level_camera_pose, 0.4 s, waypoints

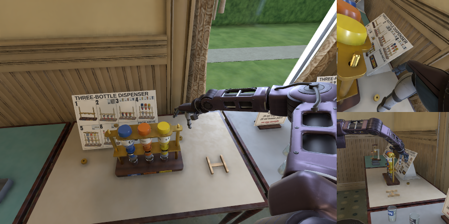R 64 501 474, -9 100 -2, -68 -5 73, 81, tips 13 -8 104, 20 86 105, 5 86 105, -8 34 55, -18 32 50. Base. Head -23 43. Camera 709, 0 68 73, 100 0 0
R516625369491600498432495573081t500500500i500500500m500500500r500500500l500500500 B500500500 E500500

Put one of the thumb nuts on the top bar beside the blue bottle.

R517665380500600500426500567081r500499499l500500499
